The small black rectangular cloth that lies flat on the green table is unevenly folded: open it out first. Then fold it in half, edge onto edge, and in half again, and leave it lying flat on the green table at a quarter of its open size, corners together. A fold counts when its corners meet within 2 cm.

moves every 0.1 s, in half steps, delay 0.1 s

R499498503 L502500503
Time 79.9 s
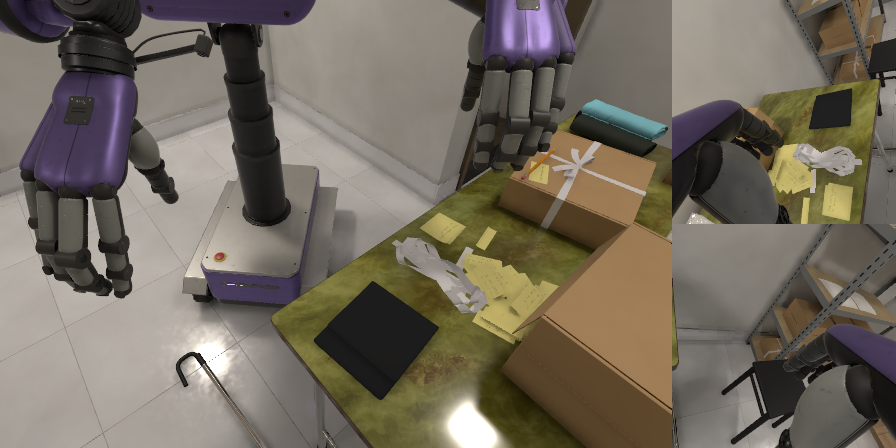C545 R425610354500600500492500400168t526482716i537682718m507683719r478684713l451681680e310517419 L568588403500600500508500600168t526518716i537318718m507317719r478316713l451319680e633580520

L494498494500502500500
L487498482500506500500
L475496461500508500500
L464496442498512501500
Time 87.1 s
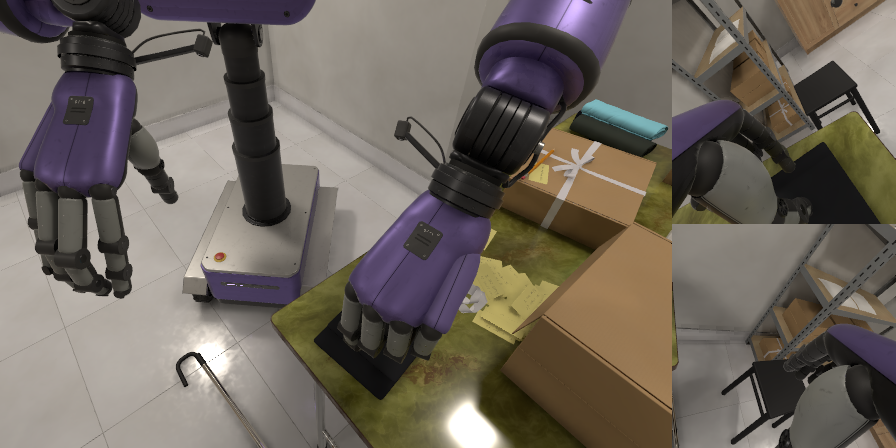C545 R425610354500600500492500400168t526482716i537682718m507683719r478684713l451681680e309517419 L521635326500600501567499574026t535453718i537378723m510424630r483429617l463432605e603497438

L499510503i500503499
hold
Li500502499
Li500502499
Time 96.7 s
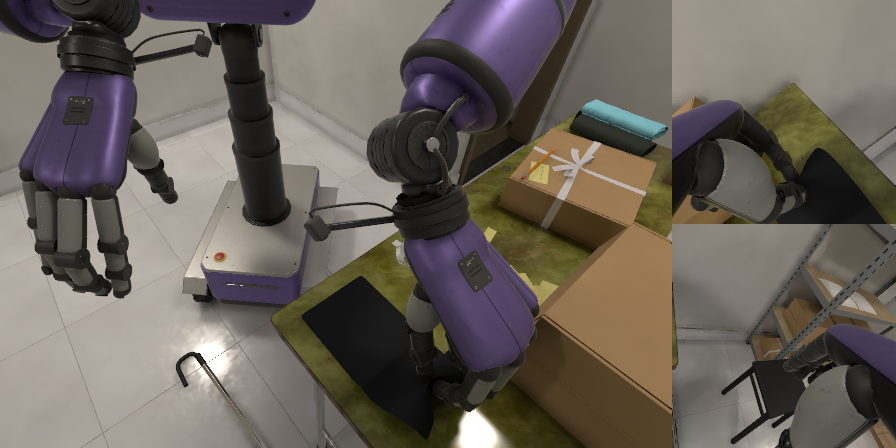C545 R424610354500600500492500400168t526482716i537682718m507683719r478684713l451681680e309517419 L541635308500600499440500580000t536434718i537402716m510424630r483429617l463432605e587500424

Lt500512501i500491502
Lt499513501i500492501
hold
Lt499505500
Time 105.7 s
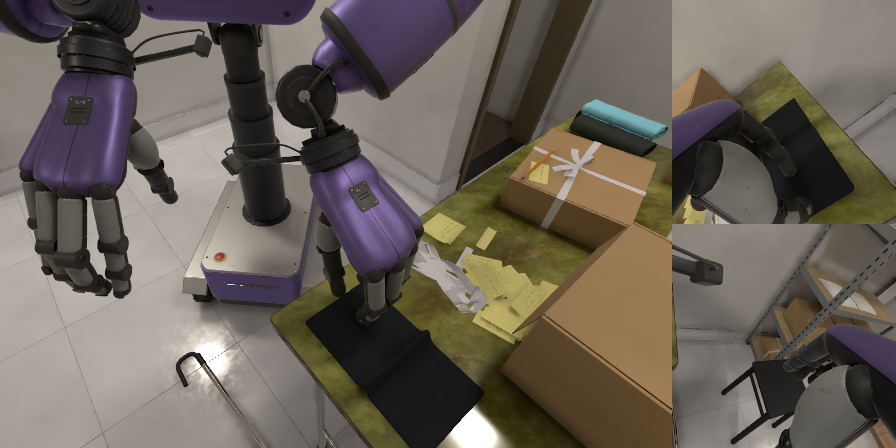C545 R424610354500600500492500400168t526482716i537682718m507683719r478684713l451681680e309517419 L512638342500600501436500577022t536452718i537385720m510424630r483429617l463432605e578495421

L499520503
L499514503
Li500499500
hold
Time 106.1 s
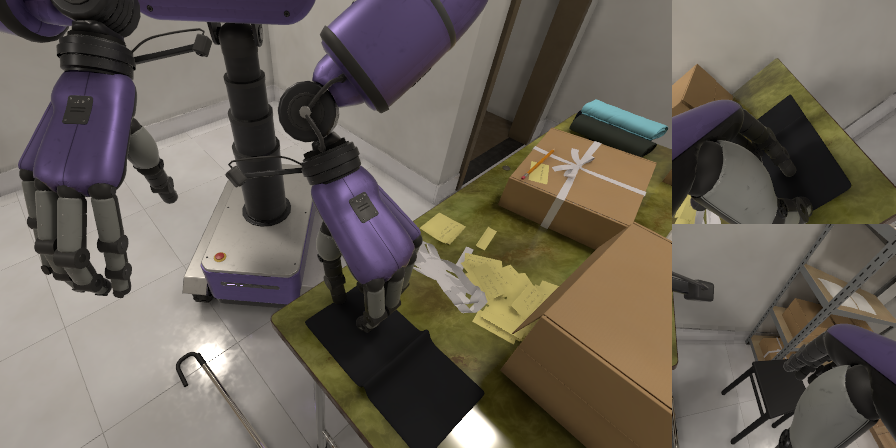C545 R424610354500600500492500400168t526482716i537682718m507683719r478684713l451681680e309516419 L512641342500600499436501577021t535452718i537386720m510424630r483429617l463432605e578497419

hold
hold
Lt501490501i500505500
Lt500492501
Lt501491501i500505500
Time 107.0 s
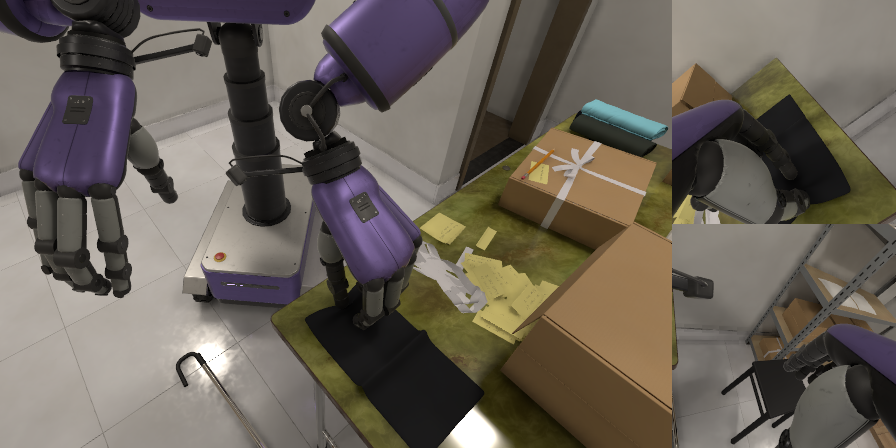C545 R424610354500600500492500400168t526482716i537682718m507683719r478684713l451681680e309517419 L512641342499600500437500577005t536440719i537393720m510424630r483429617l463432605e578497420

hold
hold
hold
hold
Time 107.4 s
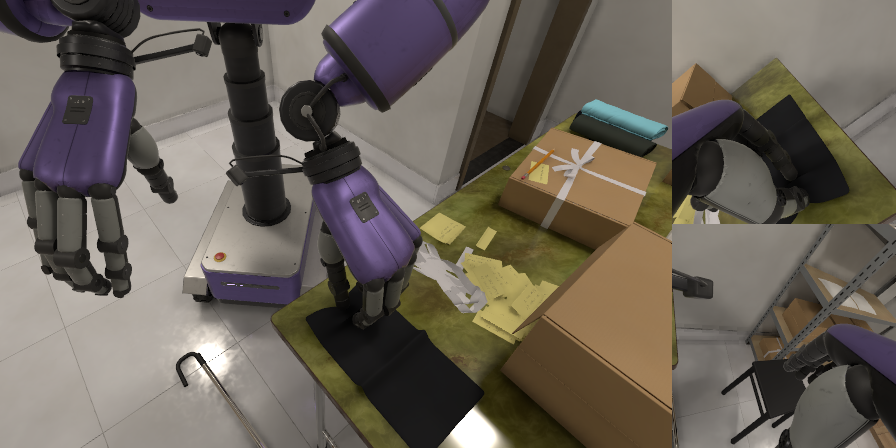C545 R424610354500600500492500400168t526482716i537682718m507683719r478684713l451681680e309517419 L512641342499600499436500577003t537439719i537394719m510424630r483429617l463432605e578497420

Lt503478494i501507499
Lt503474491
Lt503474490i500507499
Lt503475488i499508498
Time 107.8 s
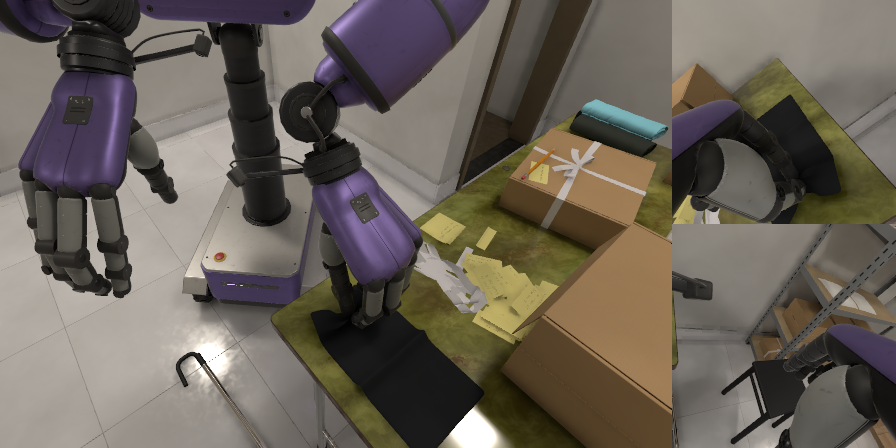C545 R424610354500600500492500400168t526482716i537682718m507683719r478684713l451681680e309517419 L512642342500600499436501577000t539424715i538397719m510424630r483429617l463432605e578497420

Lt503475488
Lt503478489
Lt502482491
hold
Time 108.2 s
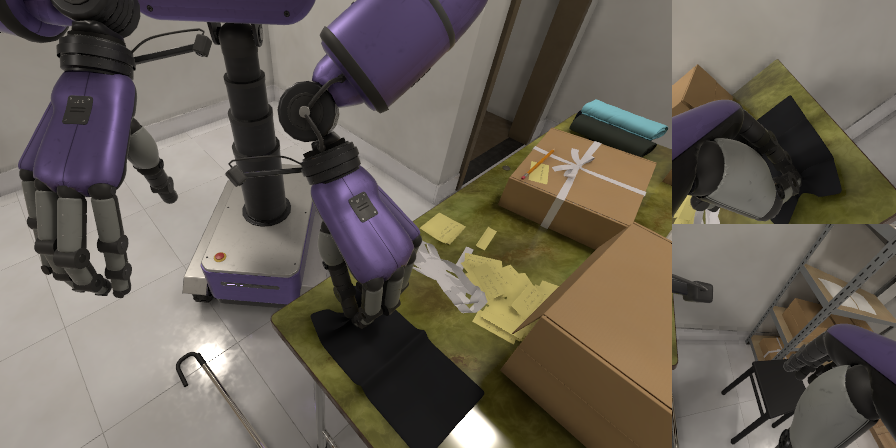C545 R424610354500600500492500400168t526482716i537682718m507683719r478684713l451681680e309517419 L512641342500600499436501577000t540412709i537396720m510424630r483429617l463432605e578497419

Lt502483492
Li500510497
Lt502484493
Li500510497
hold
Li499510498
hold
L502504503
L502496503i499511497
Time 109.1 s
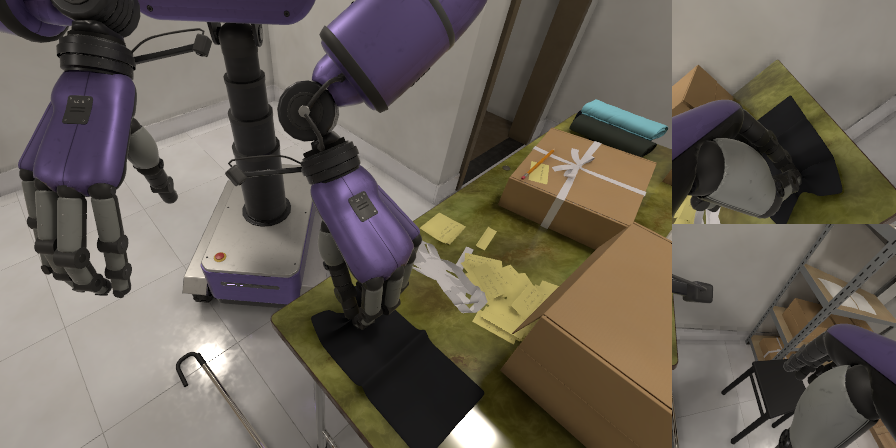C545 R424610354500600500492500400168t526482716i537682718m507683719r478684713l451681680e309517419 L512641342500600498436501577000t541410710i538393721m510424630r483429617l463432605e578497419

L504482502502500499500
L504462502499500498500
L501454502496500498500
L499462503498500497500
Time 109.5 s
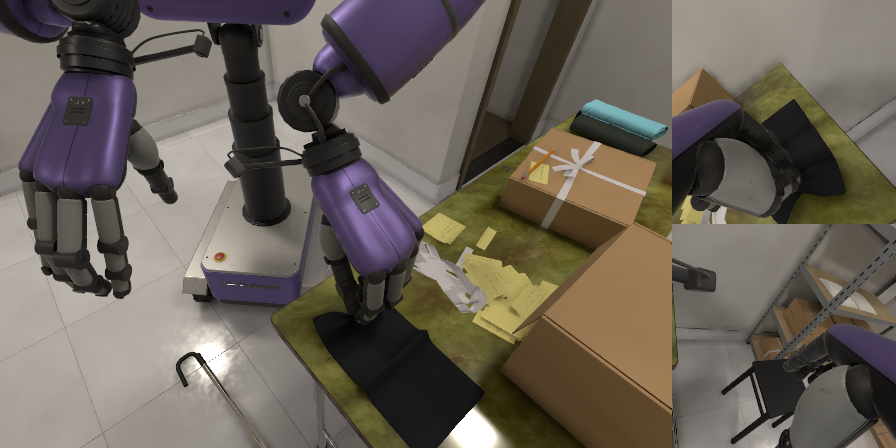C545 R424610354500600500492500400168t526482716i537682718m507683719r478684713l451681680e309517419 L512636341501600497436502577000t541409709i538393721m510424630r483429617l463432605e578495421

L501480502
hold
hold
hold
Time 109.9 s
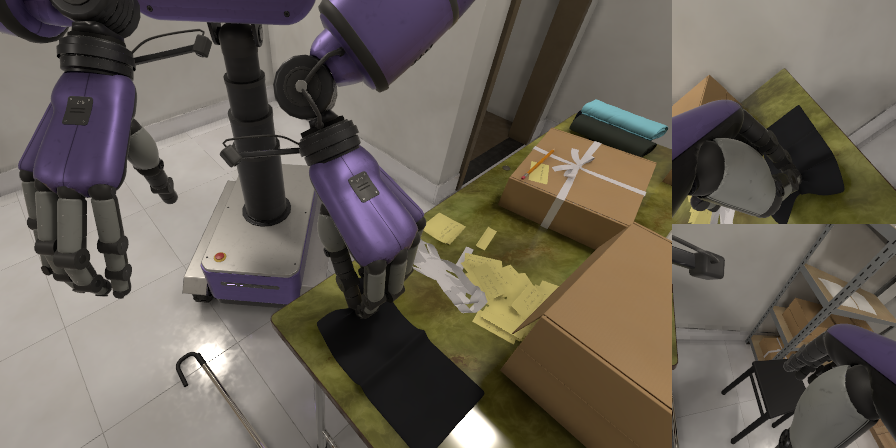C545 R424610354500600500492500400168t526482716i537682718m507683719r478684713l451681680e309517419 L512633341502600497437504577000t541409709i538393721m510424630r483429617l463432605e578492422

hold
L499498503
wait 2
L505492497496500498500
L513488490492500495500
L521480481491500493500
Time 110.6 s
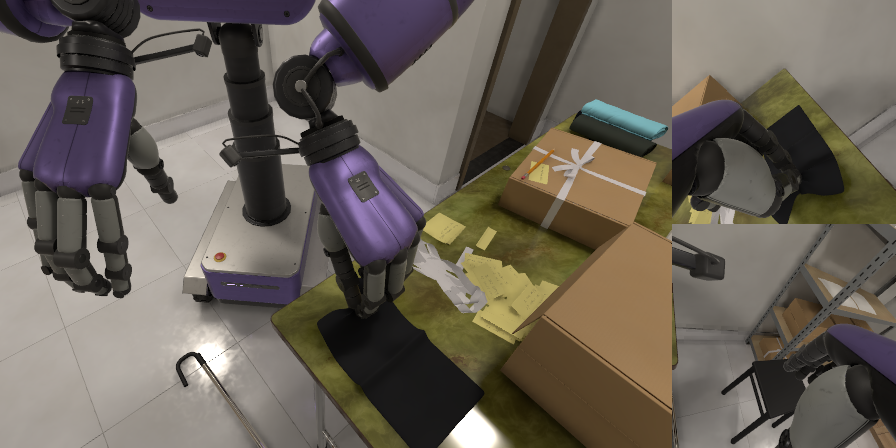C545 R424610354500600500492500400168t526482716i537682718m507683719r478684713l451681680e309516419 L513632341503600496437505577000t541409709i538393721m510424630r483429617l463432605e578491422

L530478473489500490500
L537480464488498488500e485514486
L537488460487498489500
L537496460488500491500
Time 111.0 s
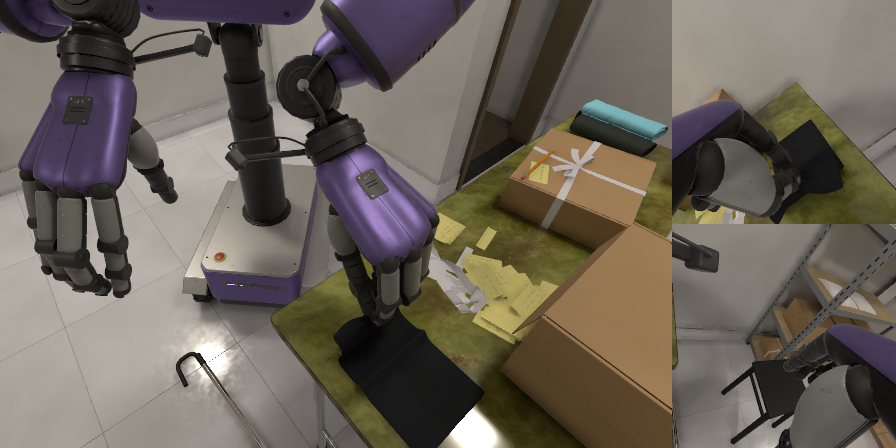C545 R424610354500600500492500400168t526482716i537682718m507683719r478684713l451681680e309516419 L519628334509599489437515576000t541409709i538393721m510424630r483429617l463432605e578490422

L534500464490500492500
L528500472492500495500
L517500481494500497500
L509500492
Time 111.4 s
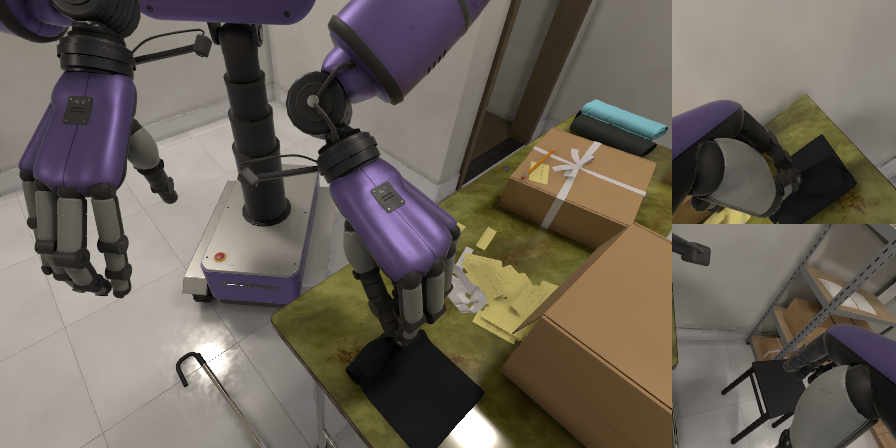C545 R424610354500600500492500400168t526482716i537682718m507683719r478684713l451681680e309516419 L526628326514598483438522575000t541409709i538393721m510424630r483429617l463432605e578492421

hold
hold
hold
L501498502
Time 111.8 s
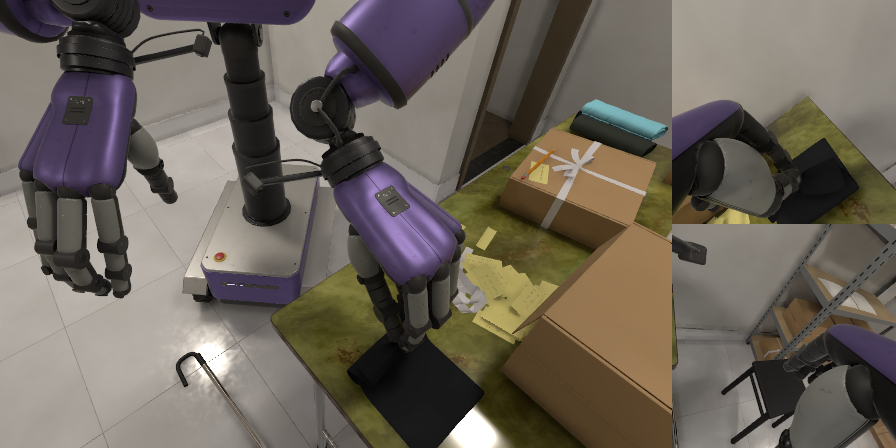C545 R424610354500600500492500400168t526482716i537682718m507683719r478684713l451681680e309516419 L527628324515597481438524575000t541409709i538393721m510424630r483429617l463432605e578492421

L503498498499500498500
L512502488
L520506479497500499500
L531514466497500499500
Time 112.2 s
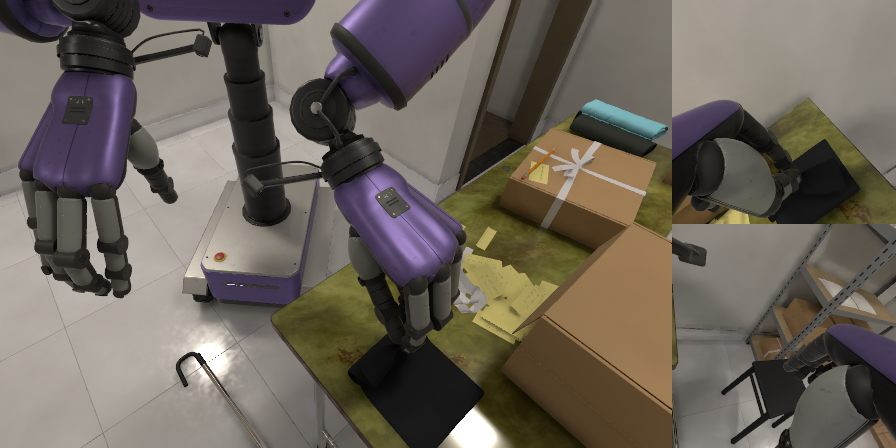C545 R424610354500600500492500400168t526482716i537682718m507683719r478684713l451681680e309516419 L528628323516597481439525575000t541409709i538393721m510424630r483429617l463432605e577493421

L537520460
L537524460
L530524468t501487493
L520518479
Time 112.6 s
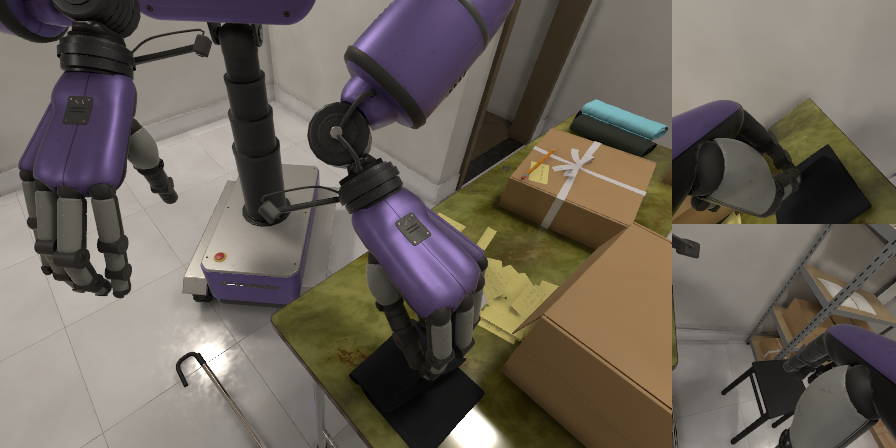C545 R424610354500600500492500400168t526482716i537682718m507683719r478684713l451681680e309516419 L535633314516597481439525575000t541409709i538392721m510424630r483429617l463432605e578496420

L511506491
hold
L499496503
Li499511497
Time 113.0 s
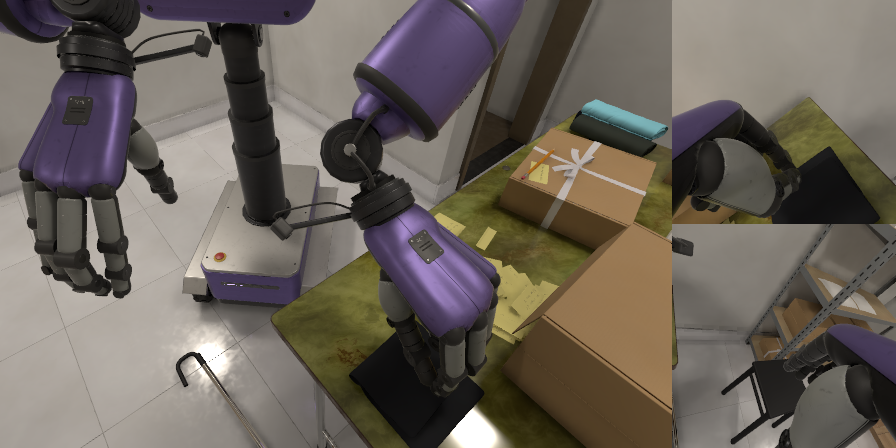C545 R424610354500600500492500400168t526482716i537682718m507683719r478684713l451681680e309516419 L538636311516597481439525575000t541409709i538392721m510424630r483429617l463432605e578499419

hold
R499498503 L501490502501500502500
L501476502505500504500
L503462501510500508500
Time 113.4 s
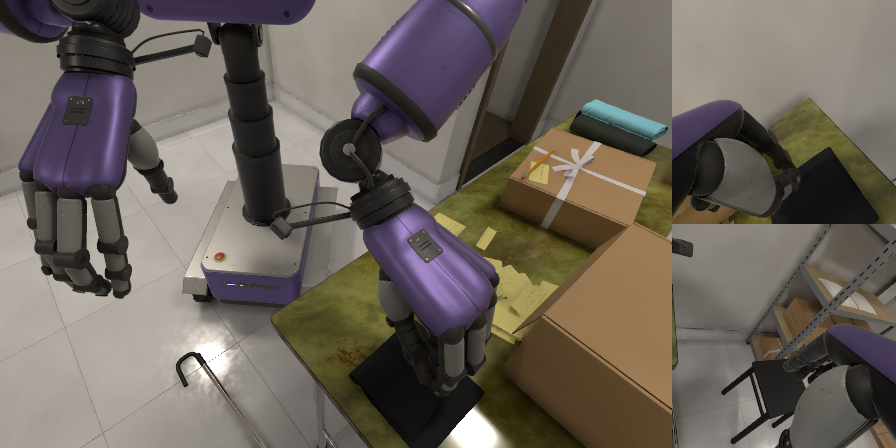C545 R424610354500600500492500400168t526482716i537682718m507683719r478684713l451681680e309517419 L538635311516597480439525575000t541409709i538392721m510424630r483429617l463432605e579499420

L503452498516500511500
L504452495518500515500
L503458494519500517500
L501466495515500514500
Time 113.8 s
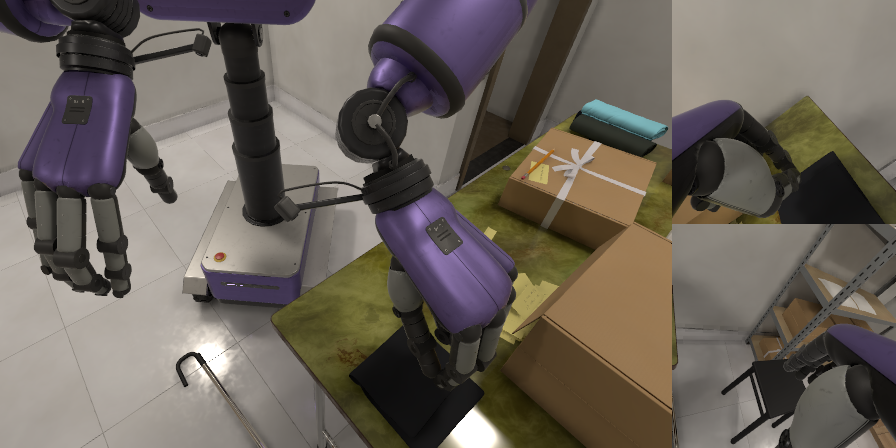C545 R424610354500600500492500400168t526482716i537682718m507683719r478684713l451681680e309516419 L538627311508599490437513577000t541409709i538392721m510424630r483429617l463432605e583493424

L501476497511500510500
L500484500506500506500
hold
hold
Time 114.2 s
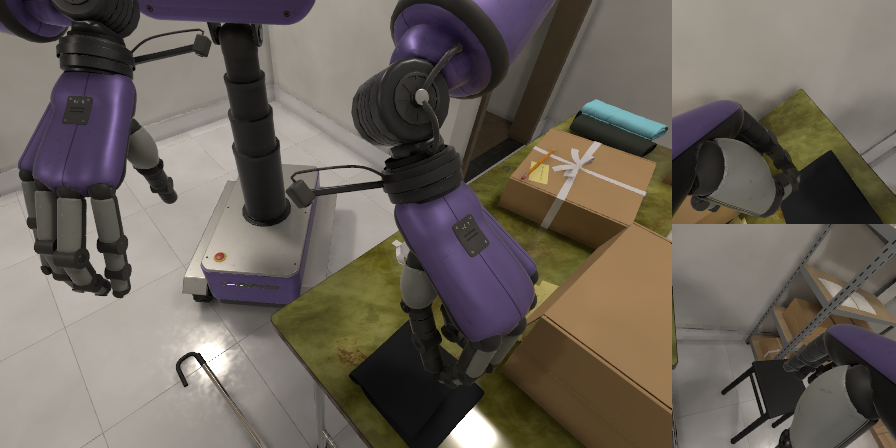C545 R424610354500600500492500400168t526482716i537682718m507683719r478684713l451681680e309516419 L538622310500600500436499577000t541409709i538392721m510424630r483429617l463432605e585492426

hold
hold
hold
Lt497518507i499495500
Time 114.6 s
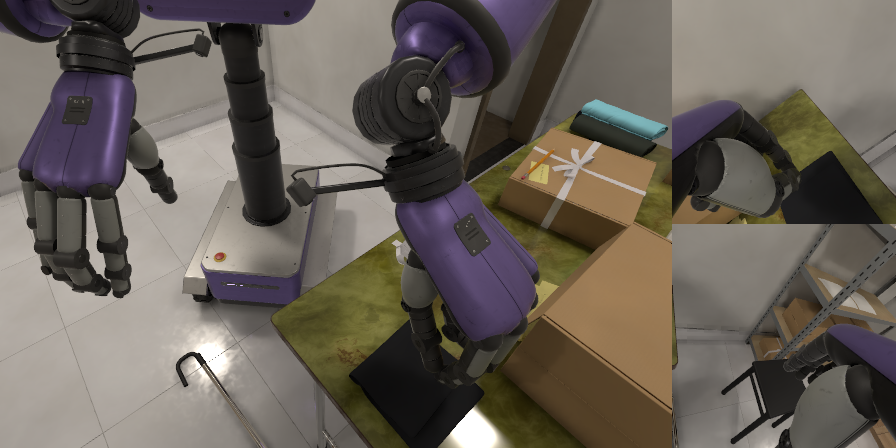C545 R424610354500600500492500400168t526482716i537682718m507683719r478684713l451681680e309516419 L538622310500600500436500577000t541409709i538392721m510424630r483429617l463432605e586492426

Lt498519506
Lt498519506i499495500
Lt499516503i500495500
Lt498516503i500495500
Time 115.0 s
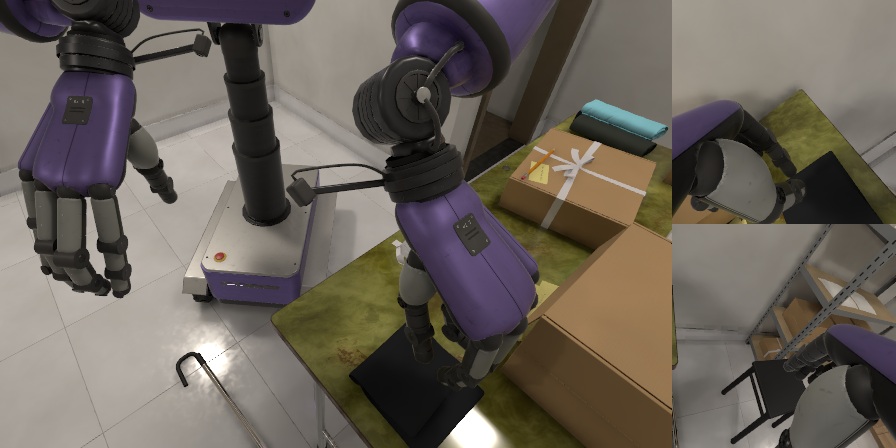C545 R424610354500600500492500400168t526482716i537682718m507683719r478684713l451681680e309516419 L538622310500600500436500577000t539428715i537387721m510424630r483429617l463432605e586492426

Lt498516502
Lt498515502i500499499
Lt498512501
Li500502499
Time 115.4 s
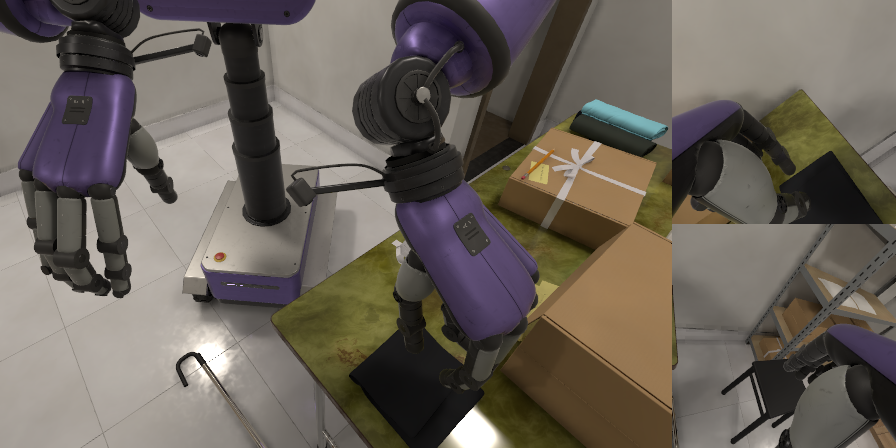C545 R424610354500600500492500400168t526482716i537682718m507683719r478684713l451681680e309516419 L538622310500600500436500577017t536447718i537384720m510424630r483429617l463432605e586492426

hold
Lt500501500
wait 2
L502510503
L504522502
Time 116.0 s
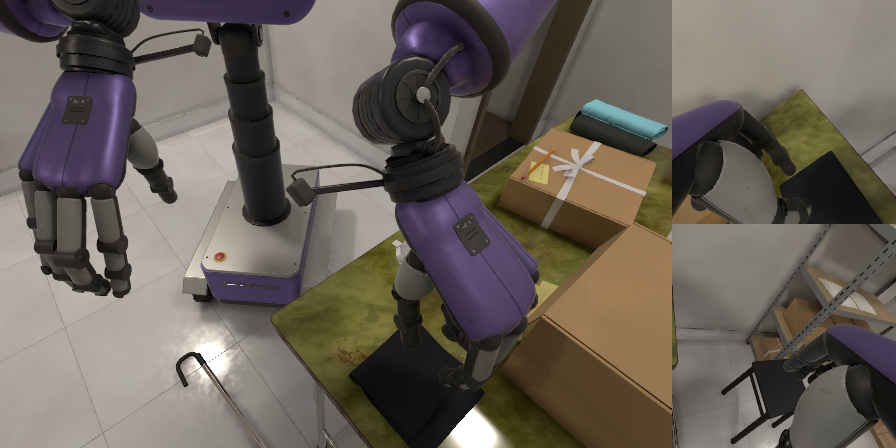C545 R424610354500600500492500400168t526482716i537682718m507683719r478684713l451681680e309516419 L538622310500600500436500577022t536453718i537385720m510424630r483429617l463432605e586492426

L506540503500498500500
L507548500
L504552502
L502546503
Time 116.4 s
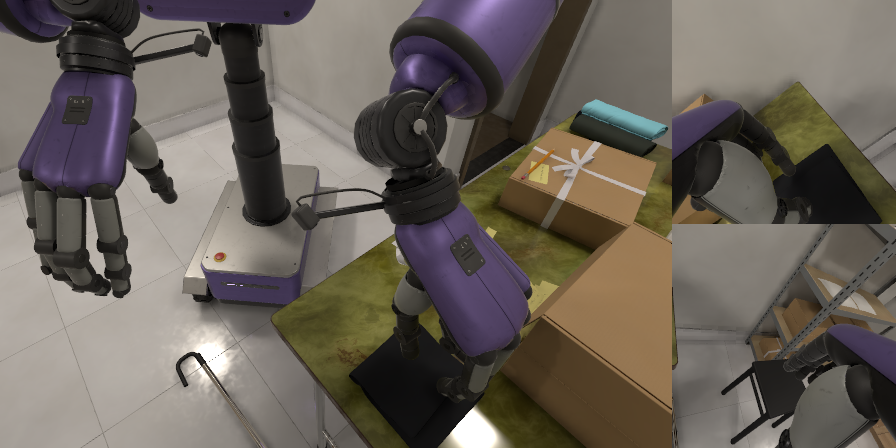C545 R424610354500600500492500400168t526482716i537682718m507683719r478684713l451681680e309516419 L539632310500600501436499577022t536453718i537385720m510424630r483429617l463432605e584495424

L500534504
L502522503
L501516502
L500516504
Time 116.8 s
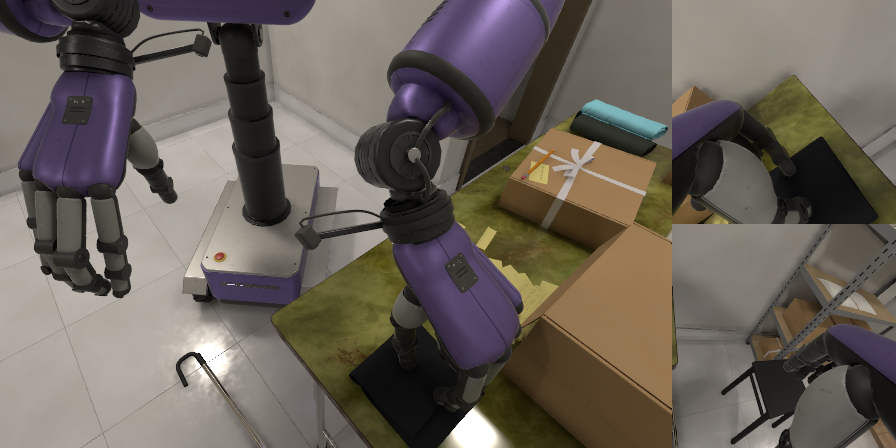C545 R424610354500600500492500400168t526482716i537682718m507683719r478684713l451681680e309516419 L539639310500600500436500577022t536453718i537385720m510424630r483429617l463432605e583499422

L499514503e471516478
L501508502
hold
hold
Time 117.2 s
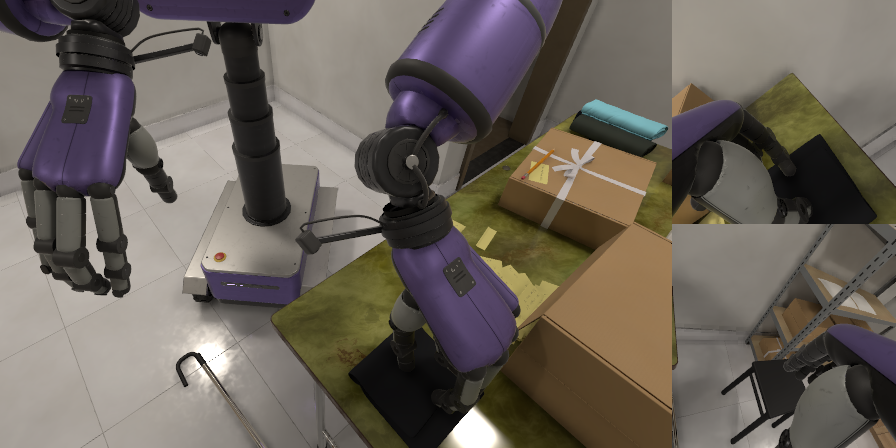C545 R424609354500600500492500400168t526482716i537682718m507683719r478684713l451681680e309516419 L539641310500600500436500577022t535453718i537385720m510424630r483429617l463432605e582499421

hold
hold
L502508503
L502510503
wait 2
Lt501488500i502505500
L500510504t501487499i502511497
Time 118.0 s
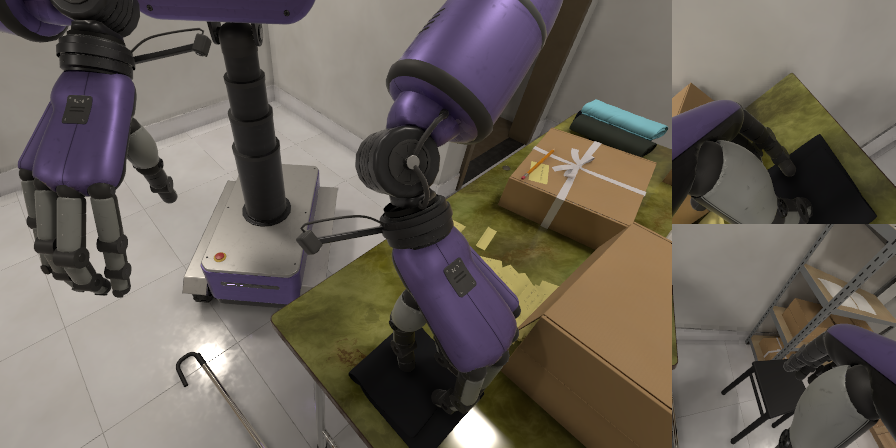C545 R424610354500600500492500400168t526482716i537682718m507683719r478684713l451681680e309516419 L539641310499600500436500577022t535453718i537385720m510424630r483429617l463432605e582500421

Lt501486499i501511497
Lt501484498i499511497
L504510502t502485498i499511496
Lt502484497i499511496
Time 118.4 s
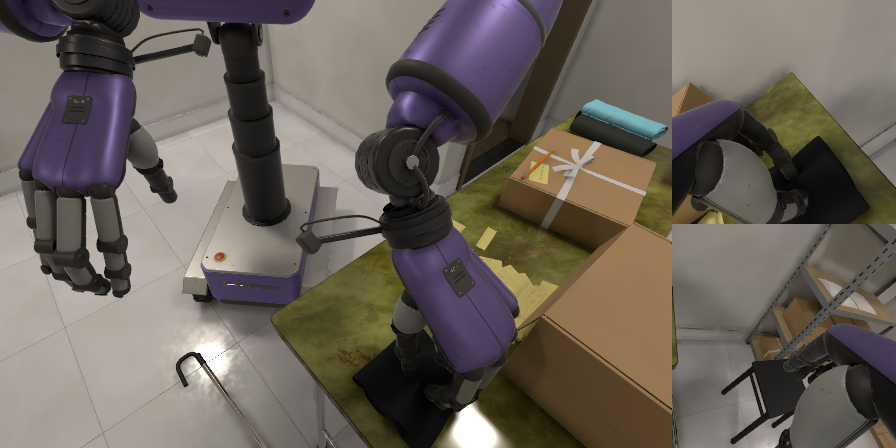C545 R424610354500600500492500400168t526482716i537682718m507683719r478684713l451681680e309516419 L538641310499600500436499577002t536438718i538397717m510424630r483429617l463432605e582500421

Lt502485496i499511496
Li499511496
Li499511496
hold
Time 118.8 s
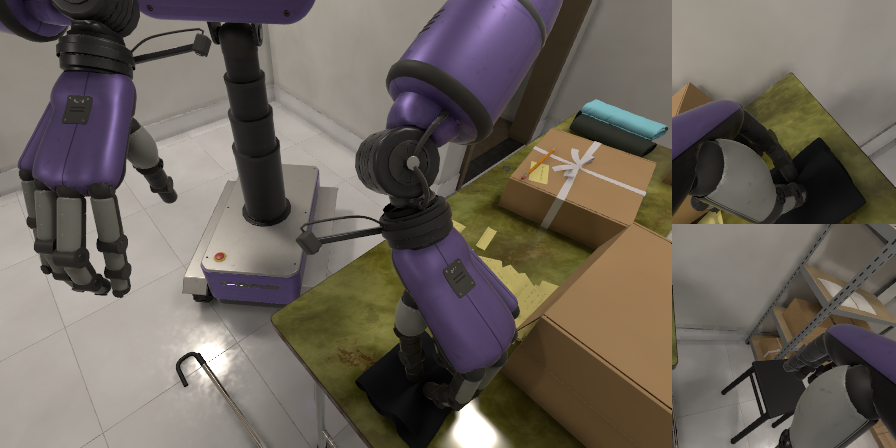C545 R424610354500600500492500400168t526482716i537682718m507683719r478684713l451681680e309516419 L538641310499600500436499577000t537432717i538399716m510424630r483429617l463432605e582500421

hold
L504496502
L504484502
L504466500i499511496
L502450496
L501450495
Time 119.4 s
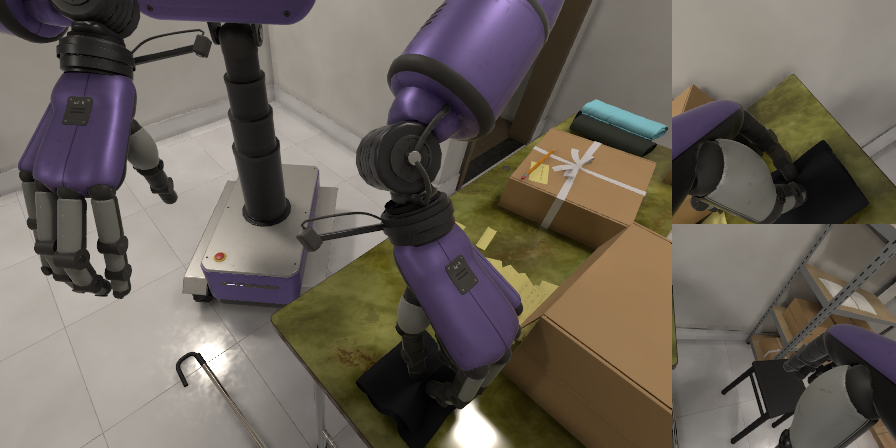C545 R424610354500600500492500400168t526482716i537682718m507683719r478684713l451681680e309516419 L539638310500600500436500577000t537432717i538399716m510424630r483429617l463432605e583498422

L503466494
L504486495
hold
hold
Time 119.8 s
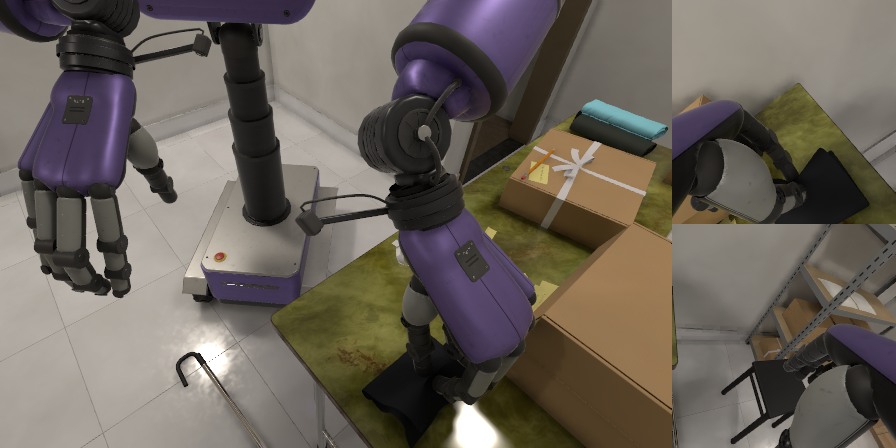C545 R424610354500600500492500400168t526482716i537682718m507683719r478684713l451681680e309516419 L540631308500600500436500577000t537432717i538399716m510424630r483429617l463432605e583495423

hold
hold
hold
hold
hold
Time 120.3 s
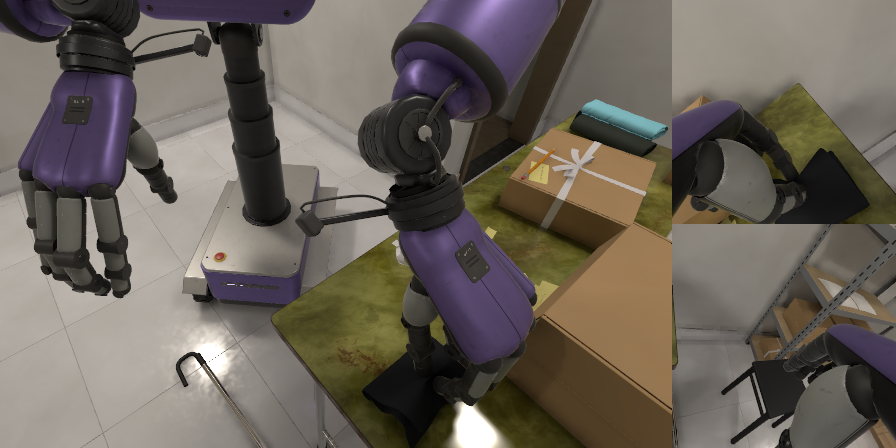C545 R424610354500600500492500400168t526482716i537682718m507683719r478684713l451681680e309516419 L540631308500600500436500577000t537432717i538399716m510424630r483429617l463432605e583495423

hold
L493490511
L484480521
L472466535
L462462546
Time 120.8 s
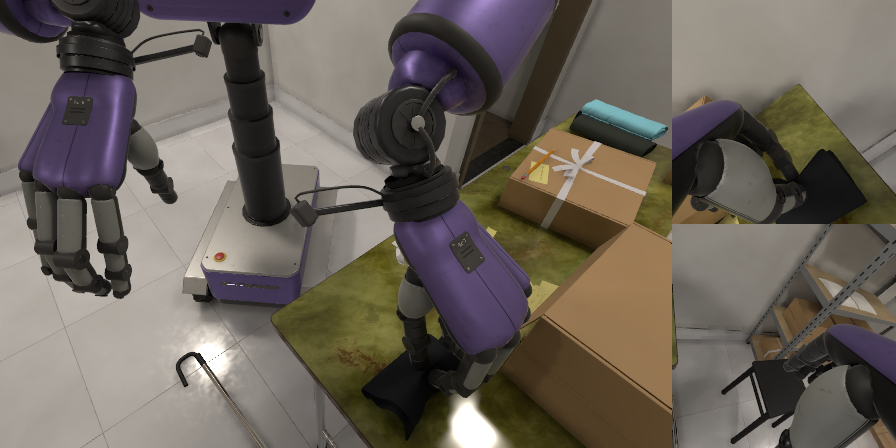C545 R424610354500600500492500400168t526482716i537682718m507683719r478684713l451681680e309516419 L537628311500600499436500577000t537432717i538399716m510424630r483429617l463432605e583493424

L455468554
L451478559
L449486560
L450492562
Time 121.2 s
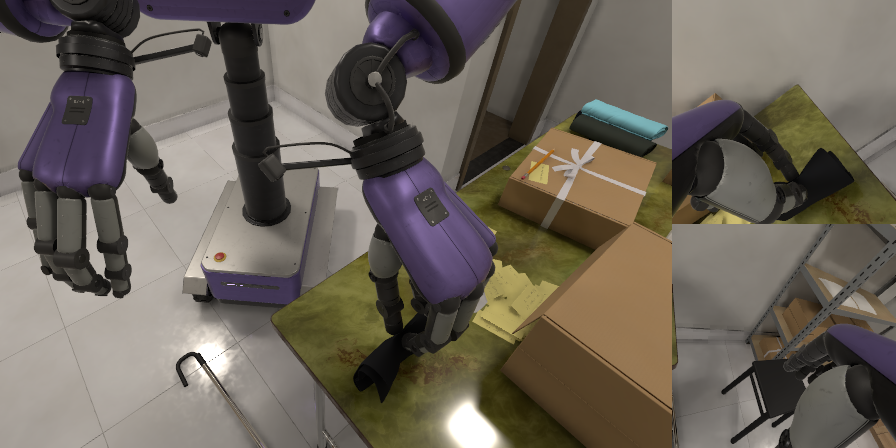C545 R424610354500600500492500400168t526482716i537682718m507683719r478684713l451681680e309516419 L528622322500600498436502577000t537432717i538399716m510424630r483429617l463432605e583487427

L449498563
L450502562
L452506561
L455508557
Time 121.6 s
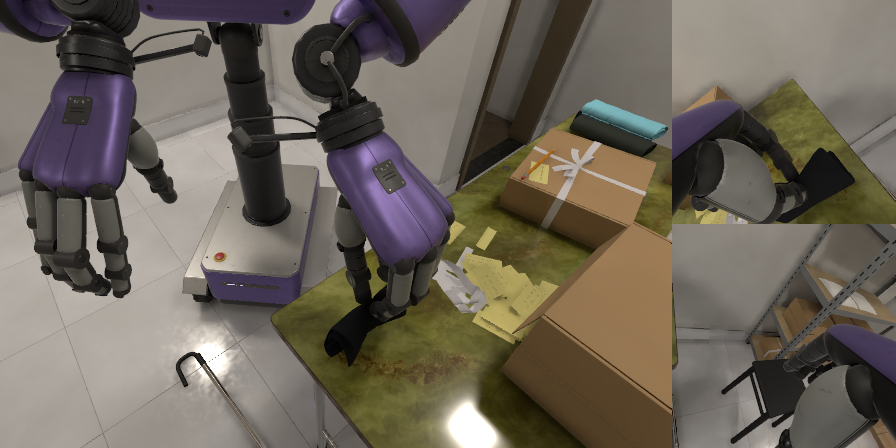C545 R424610354500600500492500400168t526482716i537682718m507683719r478684713l451681680e309516419 L517621334500600497436502576000t537432717i538399716m510424630r483429617l463432605e580483426

L465508544
L480504528
L490502515
hold
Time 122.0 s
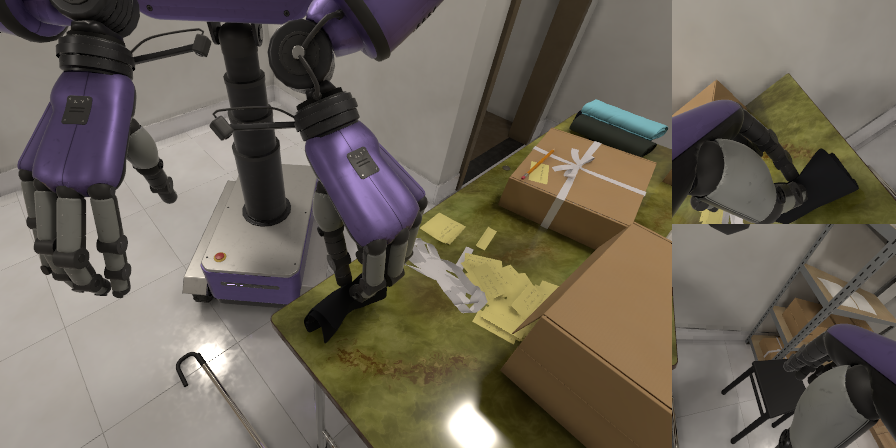C545 R424610354500600500492500400168t526482716i537682718m507683719r478684713l451681680e309516419 L510622342500600498436501576000t537432717i538399716m510424630r483429617l463432605e577482425

L500500504503500501500
hold
hold
hold
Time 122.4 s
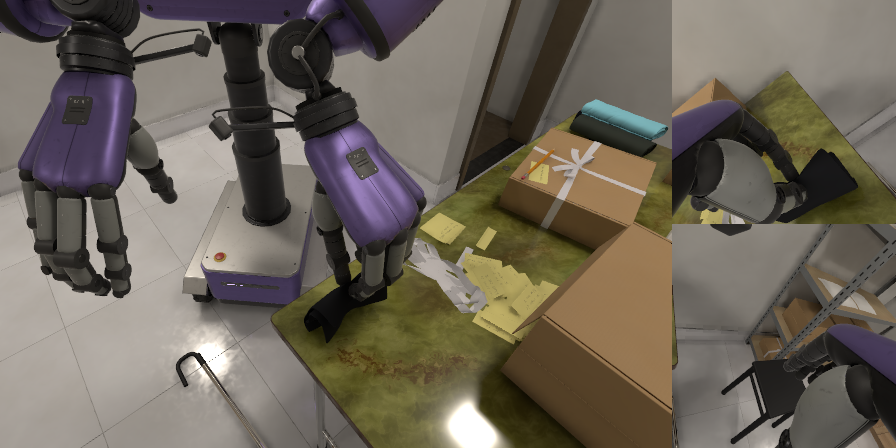C545 R424610354500600500492500400168t526482716i537682718m507683719r478684713l451681680e309516419 L510623343500600500436500576000t537432717i538399716m510424630r483429617l463432605e576482425

hold
hold
hold
hold
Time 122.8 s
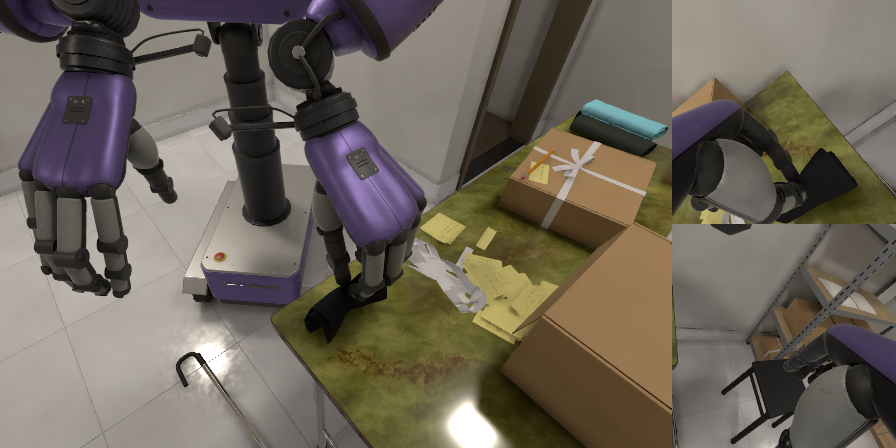C545 R424610354500600500492500400168t526482716i537682718m507683719r478684713l451681680e309516419 L510623343500600500436500576000t537432717i538399716m510424630r483429617l463432605e577482425

hold
hold
hold
hold
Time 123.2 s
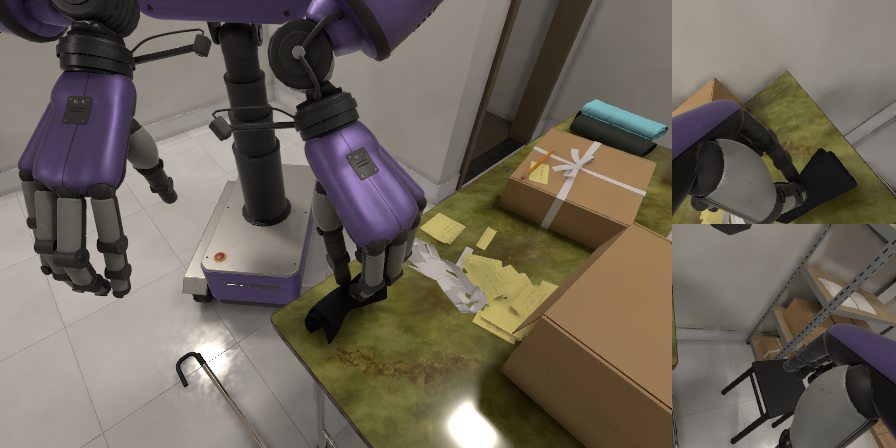C545 R424610354500600500492500400168t526482716i537682718m507683719r478684713l451681680e309516419 L510623343500600500436500576000t537432717i538399716m510424630r483429617l463432605e577482425

hold
hold
hold
hold
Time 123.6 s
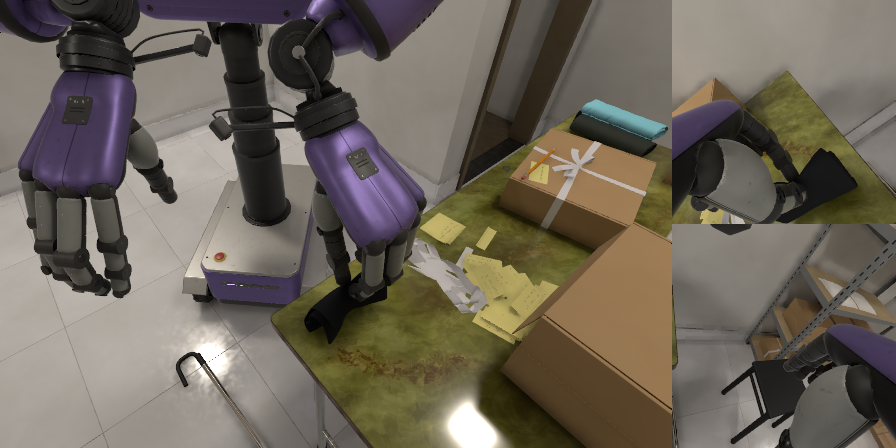C545 R424610354500600500492500400168t526482716i537682718m507683719r478684713l451681680e309516419 L510623343500600500436500576000t537432717i538399716m510424630r483429617l463432605e577482425

hold
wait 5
L503498501500494500500
L508500498500488500500
L515500494500480500500e477526476
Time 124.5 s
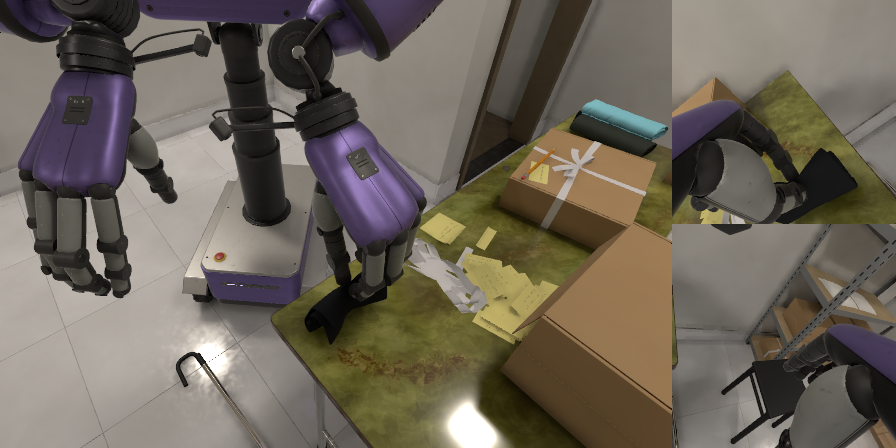C545 R424610354500600500492500400168t526482716i537682718m507683719r478684713l451681680e309516419 L510623343500600500434500575000t537432717i538399716m510424630r483429617l463432605e576482425

L523502489500474500500e478534474
L532508483500476500500e483536475
L538512478500484500500e487536478
L540518477500490500500
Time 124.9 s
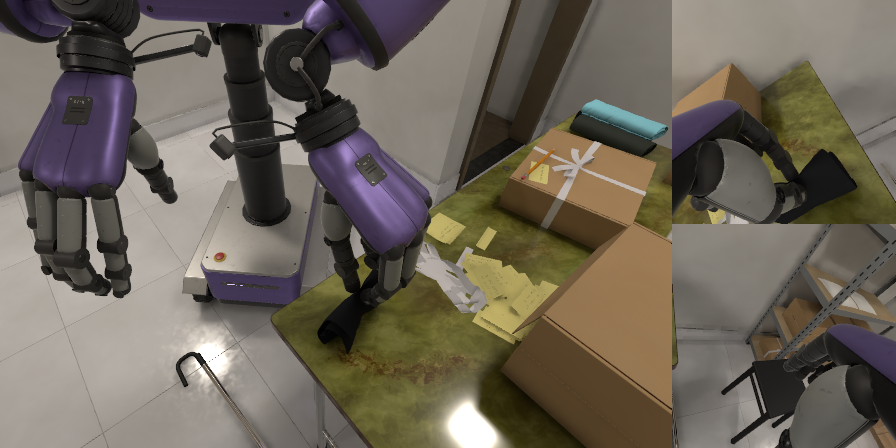C545 R424610354500600500492500400168t526482716i537682718m507683719r478684713l451681680e309516419 L515624340499600500422500563000t536432717i538399716m510424630r483429617l463432605e575485422

L537520476499494498500
L532526479499496498500
L526532485
L515540494
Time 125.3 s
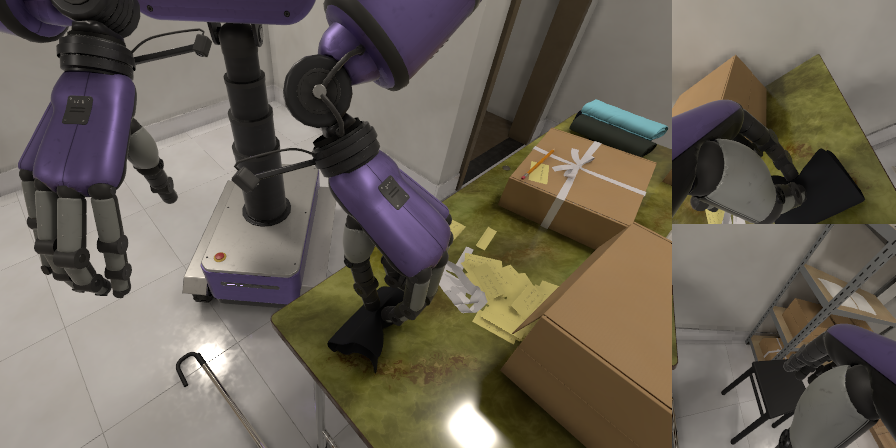C545 R424610354500600500492500400168t526482716i537682718m507683719r478684713l451681680e309516419 L523629334500600501419499558000t536432717i538399716m510424630r483429617l463432605e576489421

L503540501
L496530505
L496518505
L498514504
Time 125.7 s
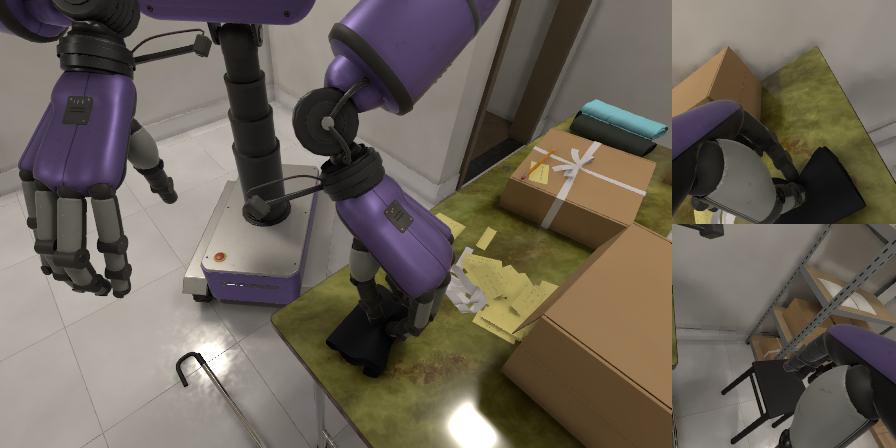C545 R424610354500600500492500400168t526482716i537682718m507683719r478684713l451681680e309516419 L524637333500600501419499558000t536432717i538399716m510424630r483429617l463432605e575494419

L500516504
L502514503
L501510502
hold
